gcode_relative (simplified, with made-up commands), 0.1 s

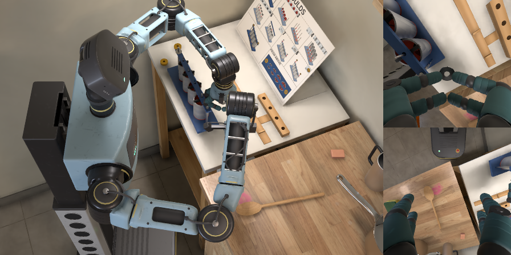R 411 -18 268, 0 0 -100, 0 100 0, 112, tips 19 -66 131, 19 66 131, -19 66 131, -19 -66 131. L 393 210 140, 2 -1 -100, 98 -21 2, 13, tips 19 14 109, 19 -15 109, -19 -8 106, -19 8 106. Base. Camera 277 -747 1550, 1 53 -85, 100 -1 0

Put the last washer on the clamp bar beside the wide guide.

T2 G91 G1 X-7.2 Y-1.2 Z-3.4 A0.2 B0.1 C3.9 S0.0
